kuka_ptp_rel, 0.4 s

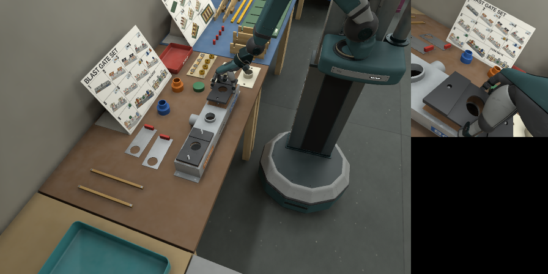R joints 71 36 125 -21 26, 250 -477 919, 28 0 -96, -3 -100 0, 58, tips 15 -2 125, 14 97 126, 6 45 62. Torso joints 705. Base. Camera 1195 -180 1801, -58 -24 -78, -34 94 -4

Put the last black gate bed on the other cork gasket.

PTP_REL {A1 -0.04, A2 0.42, A3 -0.03, A4 -0.64, A5 0.19}
GRIP(43.6)
